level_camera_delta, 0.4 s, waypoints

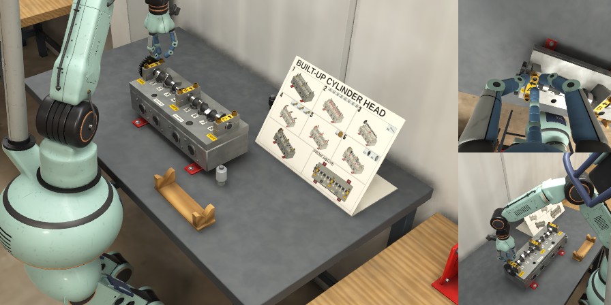R -212 965 1722, -1 100 2, 45 2 -89, 19, tips 0 -17 147, 15 8 147, -15 8 147. Base. Camera 1988, 1 62 78, 100 -1 0

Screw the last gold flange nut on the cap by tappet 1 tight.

R500493500500500500499t500500500i500500500m501499500
